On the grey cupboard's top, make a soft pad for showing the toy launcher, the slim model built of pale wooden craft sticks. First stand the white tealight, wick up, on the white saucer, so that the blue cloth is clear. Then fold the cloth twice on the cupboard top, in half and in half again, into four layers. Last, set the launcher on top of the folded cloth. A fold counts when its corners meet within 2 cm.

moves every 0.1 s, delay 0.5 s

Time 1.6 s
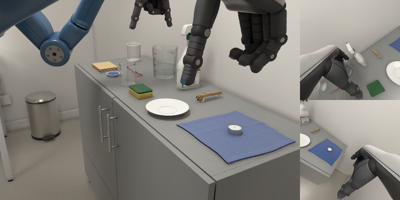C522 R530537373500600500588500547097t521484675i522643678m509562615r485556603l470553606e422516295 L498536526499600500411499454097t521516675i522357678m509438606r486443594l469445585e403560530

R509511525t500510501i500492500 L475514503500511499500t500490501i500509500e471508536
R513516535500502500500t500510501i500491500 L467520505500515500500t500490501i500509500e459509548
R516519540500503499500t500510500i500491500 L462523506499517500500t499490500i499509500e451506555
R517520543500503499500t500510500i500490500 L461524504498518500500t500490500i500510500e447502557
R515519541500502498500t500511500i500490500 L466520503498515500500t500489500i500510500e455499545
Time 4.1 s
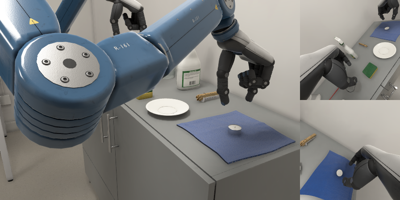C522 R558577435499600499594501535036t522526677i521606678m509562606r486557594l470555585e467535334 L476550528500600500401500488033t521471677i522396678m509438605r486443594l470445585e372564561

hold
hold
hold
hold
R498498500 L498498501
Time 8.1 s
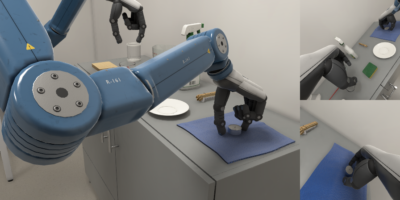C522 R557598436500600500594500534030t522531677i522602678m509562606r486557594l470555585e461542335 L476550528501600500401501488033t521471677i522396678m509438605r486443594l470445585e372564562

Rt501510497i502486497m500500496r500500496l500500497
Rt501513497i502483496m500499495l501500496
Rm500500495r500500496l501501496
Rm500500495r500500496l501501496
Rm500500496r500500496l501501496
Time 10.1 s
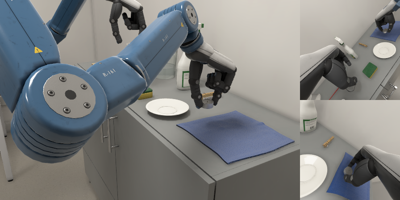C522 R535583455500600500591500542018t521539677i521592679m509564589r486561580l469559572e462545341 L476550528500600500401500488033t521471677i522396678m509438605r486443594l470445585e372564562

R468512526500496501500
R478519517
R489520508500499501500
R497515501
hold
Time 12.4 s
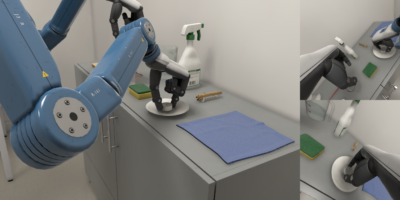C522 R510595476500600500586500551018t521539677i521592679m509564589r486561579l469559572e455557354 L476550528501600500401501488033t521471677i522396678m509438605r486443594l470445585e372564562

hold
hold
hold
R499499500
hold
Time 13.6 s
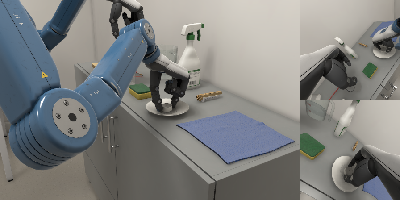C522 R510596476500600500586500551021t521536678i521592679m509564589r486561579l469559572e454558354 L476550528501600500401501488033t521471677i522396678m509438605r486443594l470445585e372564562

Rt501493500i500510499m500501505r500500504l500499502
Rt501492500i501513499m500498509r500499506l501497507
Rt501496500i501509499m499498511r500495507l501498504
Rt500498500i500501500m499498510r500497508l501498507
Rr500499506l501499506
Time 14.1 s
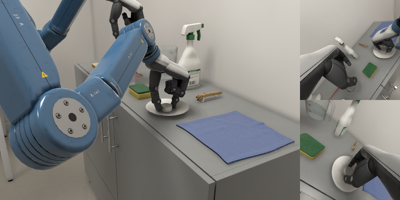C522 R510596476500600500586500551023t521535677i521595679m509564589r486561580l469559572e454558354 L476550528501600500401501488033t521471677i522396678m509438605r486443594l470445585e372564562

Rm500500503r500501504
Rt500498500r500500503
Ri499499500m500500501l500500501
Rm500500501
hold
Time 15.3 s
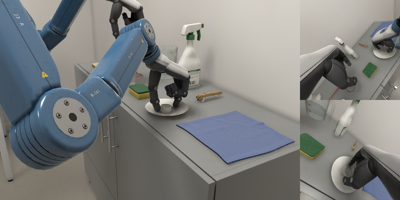C522 R510594476500600500586500551033t521529677i521604678m509561605r486557594l469555584e455557354 L476550528501600500401501488033t521471677i522396678m509438605r486443594l470445585e372564562

R540497455503499501500t500501500i500499500r499500500 L506502493t500494500i500504500
R541498454503498501500t500501500i500498500e504469460 L513505485499499500500t500494500
R540498455503499501500t500504500i500494499m500500498r500500499l501500499 L523510476499498499500i499504500
R541497455503499501500t500501500i500498500m500500501r501500500l501500500 L530513469499497499500t500497500i500503500
R540497455503499501500t500499500i500501500 L534516464499496499500t501487497i501512497m500500497r500499497l500499497e525495489
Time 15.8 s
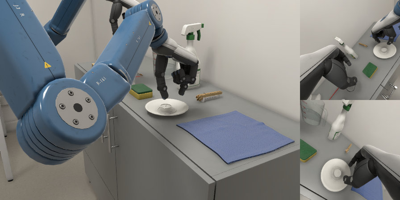C522 R519582467500600501585500552024t521535676i521599678m509561605r486557594l469555584e460550346 L476550528501600500401501488032t521471677i522396678m509438605r486443594l470445585e372564561

R540497455503499500500r500500501l500500501 L536516462498496498500t500500499i500502500m500500501r500499500l500500499e528487502
R540497456503499500500 L537516463498496498500t500504501r500500501l500500501e530480513
R540497456502499500500 L537517462497497498500e533476515
R540496456502499500500 L537516463497497498500e533478506
R538499457503499500500 L537517463497497497500e530489487
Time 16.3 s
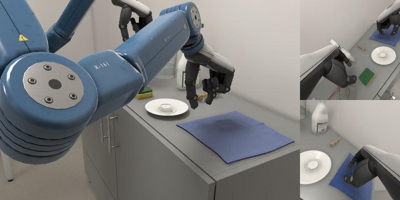C522 R539582445497600506584500555021t522537676i522597678m509561605r486557593l470555584e461535328 L488556516500600498401500485019t522461676i522404677m509439604r486443593l470444584e381564554

R533508461 L537517462497496497500e526498470
R527518468 L536517460497496497500e525500464
R516523480 L537515461498496497500
R508521490 L537516462498496497500
R501512497500500499500 L537516462498496497500e527489469
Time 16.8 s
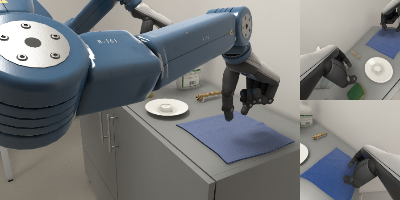C522 R561582421495599510582498557023t521536676i522598678m509561606r486557594l470555585e462523318 L509566495502600495402500478023t521465677i522402678m509439606r486443594l470444585e398554556

R499504500 L536517461498497497500e533477484
L537516461498497497500e540465493
L536517463497496497500e541461494
L531522469e536462494
L523527476498498498500e529467495
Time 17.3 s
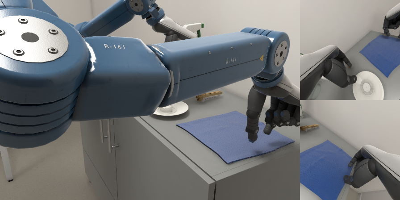C522 R568591413495599511582498557023t521535676i522598678m509561606r486557594l470555585e462524318 L528575475503600492404500472023t521465677i522402678m509439606r486443594l470444585e411552538

L514526486e520475497
L507520492e513483499
L502510498e506491500
Le502497500
hold
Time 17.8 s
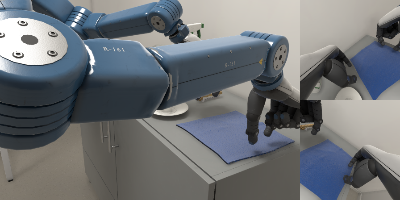C522 R568592413495599511582498557023t521535676i522598678m509561606r486557594l470555585e461524318 L543585460504599490405501468023t521465677i522402678m509439606r486443594l470444585e429534534

L498500501
hold
hold
R499504501499500501500 L500504499e504496495
R500509502499500502500 L500509497499500501500e506494493
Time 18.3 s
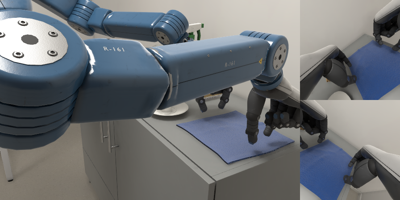C522 R568591413495599511582498557023t521535676i522598678m509561606r486557594l470555585e461524318 L545591457506599489405502467023t521465677i522402678m509439606r486443594l470444585e432530535

R500512502498500503500 L501512496499500502500e507492492
R501511501498500503500 L501511497499500502500e507493492
R500506501 L500506499e505495494
L499501500
hold
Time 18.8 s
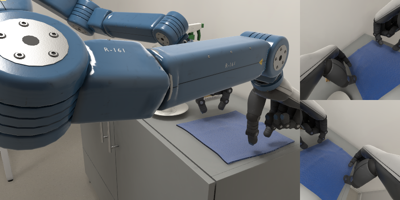C522 R568593414494599510582499557023t521535676i522598678m509561606r486557594l470555585e462525320 L546593457505599489405501467023t521465677i522402678m509439606r486443594l470444585e433529534

hold
hold
R498500500 L499500500
R498501501 L499501500
R498502501 L499502500
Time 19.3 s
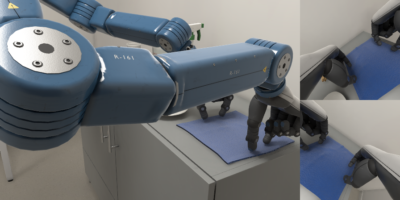C522 R569597414491599508582503557023t521535676i522598678m509561606r486557594l470555585e463526322 L546597456503599488405499467023t521465677i522402678m509439606r486443594l470444585e434527533

R498503501 L498503500
R498503500 L498503500
R498503500 L499503500
R498503500t500503500i500497500 L499503500t500497500i500503500
Rm500500499r500500499 L499504500t500495499m500499499r500500499l500500499
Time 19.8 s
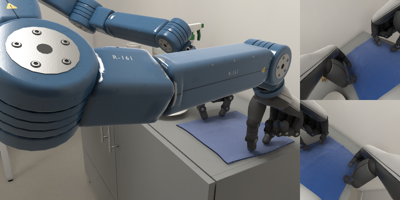C522 R568598414491599508582503557023t521535676i522598678m509561606r486557594l470555585e463526322 L546597456503599488405499467023t521465677i522402678m509439606r486443594l470444585e434528533

R498503500t500507499i500494499m500500496r500500496l501501497 L499504500t500491498i500507499m500499497r500500497l501500497
R498504500t501510498i501490498m500499495l501501496 L499504500t501488498i501510498m500501495r500500496l501499496
Rm500500495r500500496 Lm500500495r500500496l501499496
Rt500506499m500500495r500500496l501501496 Lt500494499m500500495r500500496l501499496
Ri500497500m500500495r500500496 Lt500496499i500504499m500500496r500500496l501499497
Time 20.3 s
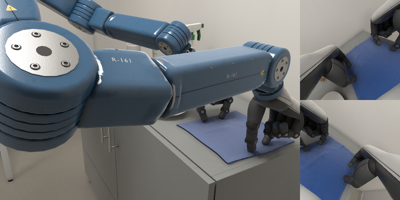C522 R568598414492599509582502557020t522538676i522596678m509561605r486557593l470555585e463527322 L546599455503599488405499467020t522462677i522404678m509438605r486443593l469444584e434529532

Rt500503500i500497500m500500496r500501496l500501497 Lt500497499m500500496r500499496l500499497
Rt500503500i500497500m500500496r500501496l500501497 Lt500497500i500503500m500500496r500499496l500499497
R498503500t500504500i500497500m500500496r499501496l500501497 Lm500500496r500499496l500499497
Rt500504499i500497499m500501496r499501496l500501497 L498502501t500498500i500502500m500500496r500499496l500499497
Rt500504499i500497499l500501497 L498503501t499497500i500503500m500499496l500499497
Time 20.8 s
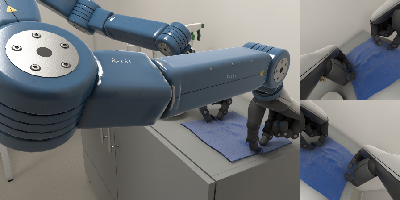C522 R568599414491599509582502557005t522547675i523587676m509561597r486557587l470557578e463527323 L546600455503599488405499467004t522451675i523413676m509438597r486443587l470443579e434529532

R498503499m500502498r500502498 Lr499499497
Rm500502498r500502498 L499503501t499497500i500503500m500498498r499498498
Lt499497499i500503499
Rr499501499 Lt500497499i500503499r500498499
hold
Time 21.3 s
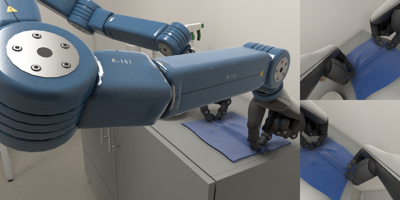C522 R568599414491599509582502557000t523551674i523582675m509562591r486559581l469559574e463527323 L546600455504599488405499467000t523448675i523417676m509438591r486441581l469441574e434529532

R498503500 Lt500498500
L498503501
hold
Li500503500
Lt500498500
hold
Lt500497499i501504499
Lt500496499
R498502499 L498503501
R499498500i500499501 L499499501e504496498
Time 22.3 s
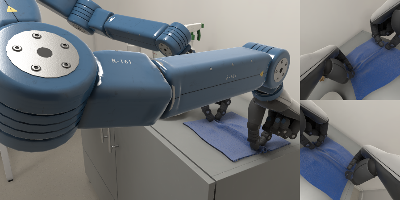C522 R568599414491599509582502557000t523552674i523581675m509564589r485561580l469559572e463527323 L547600455504599488405499467000t523444674i523420676m509436589r486439579l469441572e434529532

R500493500500500499500 L500493502e507490501
R501486501t499502500 L501486502e510483504
R502481502t499503500i500497499 L502480502500500499500e510483504
R502480503500500499500 L501480502i500504499e508487501
R501484502t500502500 L500485502
R500490501t500494503i499508503m499498517r501497514l501496512 L500490501500500500500
Rt499497503i499504503
Rt499500502 Lt500496499
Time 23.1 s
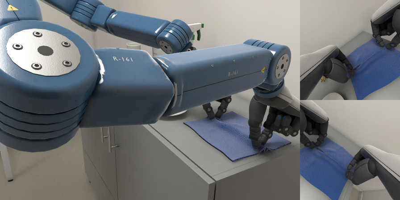C522 R569595415492599509582502557000t522554674i523580676m509564589r485561580l469559572e464526322 L548596456504599488406500467000t523443675i523420676m509436589r486439579l469441572e436524534

Rt500505500i500495500
Rt500506500i500494500
Rt500506500i501495500
R498499500t500497500i500501500
R494502500501500499500t500491500i499505500
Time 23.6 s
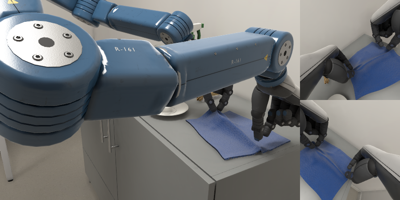C522 R570591415492599509582501557000t521552677i522584678m509562605r486557593l470555584e464525322 L548592456504599488406500467000t522443675i523420676m509436589r486439579l469441572e437522535

R491505500502500498500t500488500i499509500
R491505500502500498500t500488500i499510500
R495502499t500489500i499511500
Rt500489500i499512500
Rt500490500i499510500
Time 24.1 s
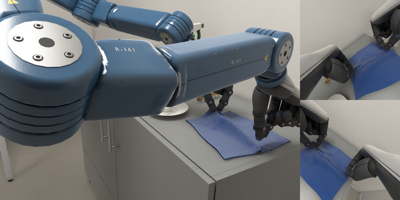C522 R569592415493599509582500557000t521552677i522582678m508562606r486558594l470555584e464525321 L548592456504599488406500467000t522443675i523420676m509436589r486439579l469441572e437522535

hold
hold
hold
Ri500501500
hold
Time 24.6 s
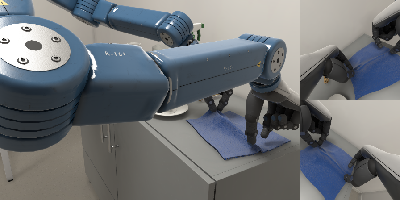C522 R568593415494599511582498557023t521536677i522597678m509562606r486558594l470555584e462525320 L548592456504599488406500467000t522443675i523420676m509436589r486439579l469441572e437522535

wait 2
R499503501
R499507501499500501500
R499509501498500502500
R500507501498500502500
hold
R499500501
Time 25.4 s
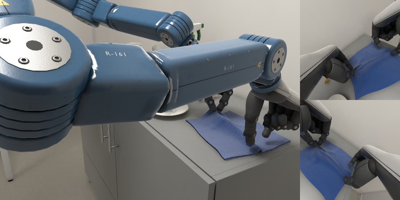C522 R568594415494599511582499557027t521533677i522600678m509562606r486558594l470555584e462525320 L548592456504599488406500467000t522443675i523420676m509436589r486439579l469441572e437522535

hold
hold
hold
R498500500
R498501500
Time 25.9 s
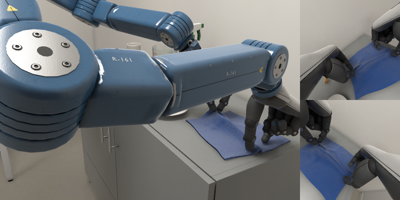C522 R568597415492599509582502557027t521533677i522600678m509562606r486558594l470555584e463527322 L548592456504599488406500467000t522443675i523420676m509436589r486439579l469441572e437522535

R498502500
R499502501
R498503501
R498503501
Rt500502500i499500500
Rt500507499i500494499m500500498r500500499l500500499
Rt501512498i501490498m500499495r500500496l501501496
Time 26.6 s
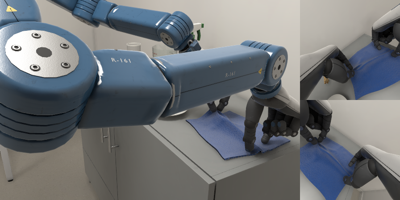C522 R568598415492599509582502557027t521532677i522600678m509562606r486558594l470555584e463527322 L548592456504599488406500467000t522443675i523420676m509436589r486439579l469441572e437522535

Rt501515497i501486497
Ri501490498m500500495r499500496l501501496
Rt501507499i501493499m500500495r499500496l501501496
Rt500505499i500495499m500500496r500500496
R498501500t500504499m500500496r500501496l500501497
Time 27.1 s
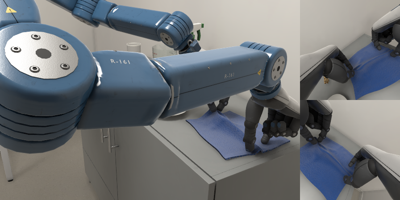C522 R568599415492599509582501557019t521538676i522594677m509562603r486558592l470555583e463528322 L548592456504599488406500467000t522443675i523420676m509436589r486439579l469441572e437522535

Rt500505499i500496499m500500496r500501496l500501497
R498501500i500497500m500500496r500501496l500501497
R498502501t500502500m500501496r500501496l500501497
Rt500500501i500501501
Rt499498502i499503502m500502498r499502498l500501498
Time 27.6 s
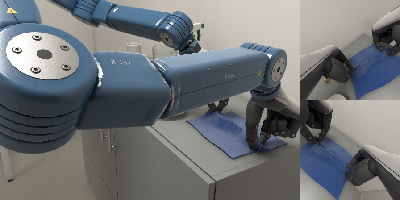C522 R568599415492599509582502557000t522551674i523583675m509561596r486558585l470557577e463528323 L548592456504599488406500467000t522443675i523420676m509436589r486439579l469441572e437522535

R498502500t499497502i499505502l500501500
Rt500501500i500500501m500501501r499501500l501500501
Rm500500501r500501500l501500501
Rt500504499i500496499
Rt500507498i501493498
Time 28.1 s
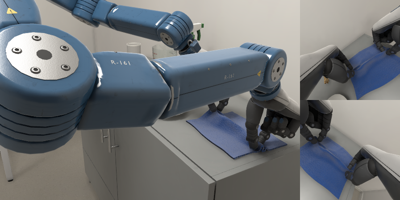C522 R568599415492599509582502557000t522552674i523581675m509563590r486559580l469559573e463528323 L548592456504599488406500467000t522443675i523420676m509436589r486439579l469441572e437522535

R498502500t500507498m500501499
Rl500500499
hold
Rt500507499r500501499
Ri501495499
Rt500507498
Rt500508497i501493498
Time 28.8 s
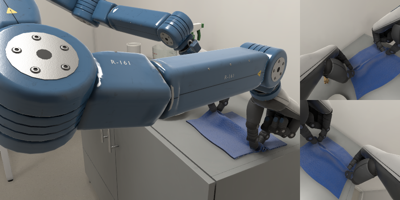C522 R568599415492599509582502557000t523553674i524579675m509564589r486561580l469559572e463528323 L548592456504599488406500467000t522443675i523420676m509436589r486439579l469441572e437522535

Rt500508498
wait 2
R498498501
R499493502i501493498
R501488502t500508497
R502483502i501492498
R502482501t500509497
R501485502
R500491502500500501500i501492497
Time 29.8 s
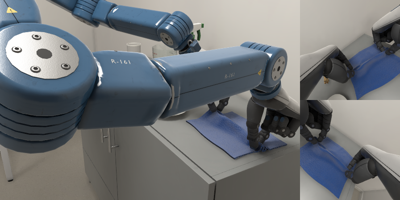C522 R568598416492599509582502557000t523554675i524579676m509564589r486561580l469559572e463527322 L548592456504599488406500467000t522443675i523420676m509436589r486439579l469441572e437522535

hold
hold
R498499500
hold
hold
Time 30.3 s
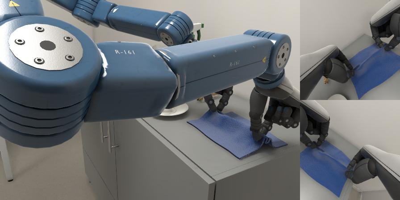C522 R569592416492599509582502557000t523554675i524578677m509564589r486561580l469559572e465525322 L548592456504599488406500467000t522443675i523420676m509436589r486439579l469441572e437522535

hold
R501492501501500498500 L501493502501500499500
R504485502501500496500 L503486503501500497500
R506477503502500494500 L505478503502500495500
R507474505503500494500 L506476504503500495500
R507475504503500495500 L506477504503500495500
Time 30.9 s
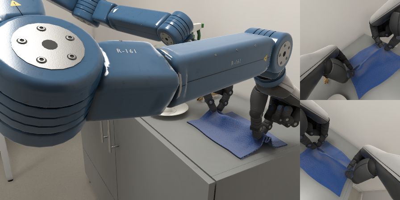C522 R569592416491599509582502557000t523554675i524578676m509564589r486561580l469559572e465525322 L548592456504599488406500467000t522443675i523420676m509436589r486439579l469441572e437522535

R506480503502500496500 L505482504502500496500i501505499
R503489501501500497500 L502490503
R500495501 L500495501
Lt500496499
hold
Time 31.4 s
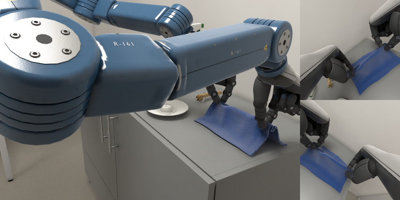C522 R573581418500599513582493557000t523554675i524579676m509564589r486561580l469559572e465523321 L552582458512599492406509467000t522443675i523420676m509436589r486439579l469441572e438519537

hold
Lt500495499
hold
R498498501 Li501505499
Li501506498
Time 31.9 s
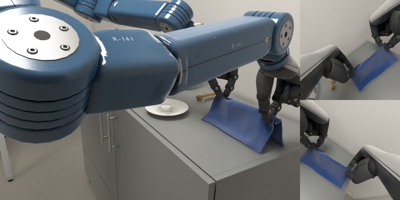C522 R574580418502599513582491557000t523554675i524579676m509564589r486561580l469559572e464523320 L553581458513599493406510467000t522443675i523421677m509436589r486439579l469441572e439518537

hold
Lt500495498
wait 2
R500493501501500499500 L501494501501500498500e503495498
R502488502502500497500 L502488502501500497500e504493499
R504482503502500495500 L504482503502500495500e504492500
R505480504503500494500 L505480504503500494500e504492500
R504481504503500495500 L505481504503500495500
R503486502502501496500 L503485503502500496500
